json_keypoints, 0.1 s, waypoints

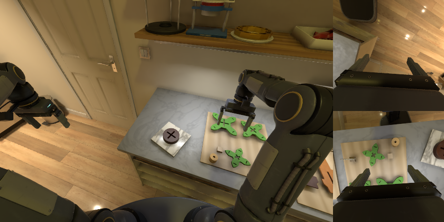R 434 -323 1033, -29 11 -95, 34 94 0, 110. L 400 464 1102, 0 0 -100, 0 100 0, 110. Base. Camera 55 1 1521, 70 -2 -71, -2 -100 0
{"right": {"points": [468.4, -335.4, 1146.8, 411.5, -383.8, 1032.6, 456.2, -261.7, 1032.6]}, "left": {"points": [399.9, 464.1, 1221.7, 399.6, 528.9, 1101.6, 399.6, 398.9, 1101.8]}, "base": [0.0, 0.0, 0.000]}

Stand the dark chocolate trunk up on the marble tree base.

{"right": {"points": [467.8, -336.2, 1147.0, 410.9, -384.4, 1032.6, 455.6, -262.3, 1032.9]}, "left": {"points": [399.0, 463.4, 1222.3, 398.9, 528.5, 1102.4, 398.9, 398.5, 1102.3]}, "base": [-26.0, -79.3, 0.000]}
